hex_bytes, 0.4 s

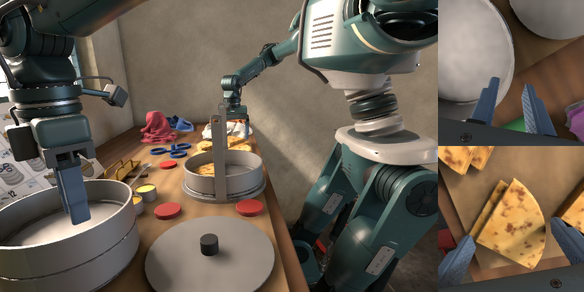R 43 251 989, 0 100 0, -100 0 4, 94. L -194 154 291, 0 100 0, 67 1 -75, 30. Base. Camera 306, -2 28 96, 100 6 0

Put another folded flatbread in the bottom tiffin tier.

80080D7EB8078017E1450800800800800800800BAA800800800
